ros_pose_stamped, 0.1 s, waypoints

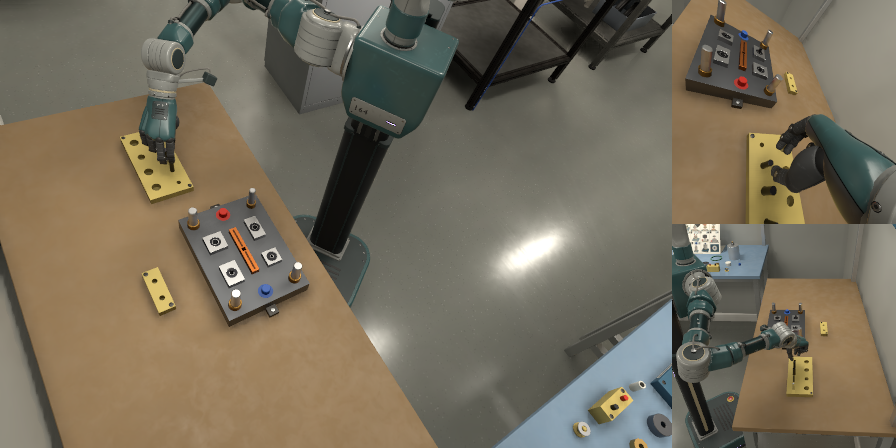R 315 -406 88, 0 1 -100, 92 39 1, 24, tips 15 27 124, 23 66 125, 7 67 125, -10 41 66, -21 39 60. Base. Camera 934 80 980, -58 -4 -81, -37 91 21
pose: {position: {x: 0.3152, y: -0.4056, z: 0.0881}, orientation: {x: -0.553, y: -0.833, z: -0.006, w: 0.001}}
gripper: {position: 0.0242}
thumb: {thumb_x: 0.0150, thumb_y: 0.0272, thumb_z: 0.1242}
index: {index_x: 0.0234, index_y: 0.0662, index_z: 0.1254}
middle: {middle_x: 0.0066, middle_y: 0.0665, middle_z: 0.1255}
ring: {ring_x: -0.0097, ring_y: 0.0407, ring_z: 0.0655}
little: {little_x: -0.0210, little_y: 0.0393, little_z: 0.0598}
base: {forward: 0.0000, left: 0.0000, turn_left: 0.000}

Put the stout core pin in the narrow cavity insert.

pose: {position: {x: 0.3138, y: -0.4068, z: 0.0777}, orientation: {x: -0.550, y: -0.835, z: -0.004, w: 0.002}}
gripper: {position: 0.0247}
thumb: {thumb_x: 0.0149, thumb_y: 0.0274, thumb_z: 0.1241}
middle: {middle_x: 0.0066, middle_y: 0.0657, middle_z: 0.1255}
little: {little_x: -0.0217, little_y: 0.0391, little_z: 0.0592}
